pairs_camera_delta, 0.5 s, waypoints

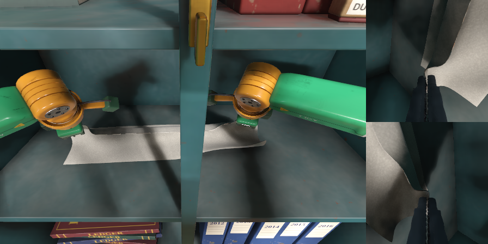R 166 -9 489, 25 19 95, 26 -96 13, 2. L -262 13 460, -34 22 92, 34 94 -10, 2. Head 0 38. Camera 351, 0 -79 -61

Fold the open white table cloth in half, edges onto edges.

R: position x=+5 y=+15 z=+8 rotation rx=+0.0 ry=+0.8 rz=+0.5 grip=-2 | L: position x=+3 y=+7 z=+13 rotation rx=-0.5 ry=-0.4 rz=-0.3 grip=-2
